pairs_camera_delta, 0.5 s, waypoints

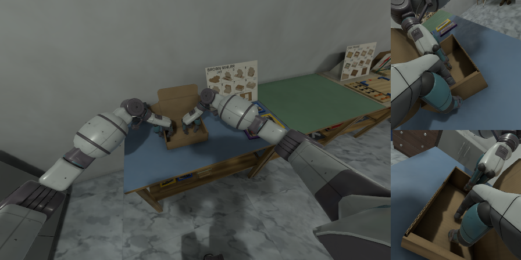R -28 8 826, 0 67 74, -96 21 -19, 16, tips 21 32 153, 23 84 155, 8 54 93. L -176 31 782, 0 66 75, -96 21 -19, 2, tips 21 -40 153, 25 -70 152, 9 -56 78. Base. Head -13 48. Camera 646, 0 -66 -75

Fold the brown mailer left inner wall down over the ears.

R: position x=+0 y=+7 z=+8 rotation rx=+0.0 ry=+0.5 rz=-0.6 grip=+8 thumb thumb_x=+0 thumb_y=+0 thumb_z=+0 index index_x=-2 index_y=+12 index_z=+1 middle middle_x=+0 middle_y=+0 middle_z=+0 | L: position x=-2 y=-16 z=-16 rotation rx=-0.3 ry=+0.2 rz=-0.2 grip=+15 thumb thumb_x=+0 thumb_y=+9 thumb_z=+0 index index_x=-2 index_y=-14 index_z=+2 middle middle_x=+0 middle_y=+3 middle_z=+14 | base forward=+0 left=+0 turn_left=+0.0 | head pan=+0.1 tilt=-0.1
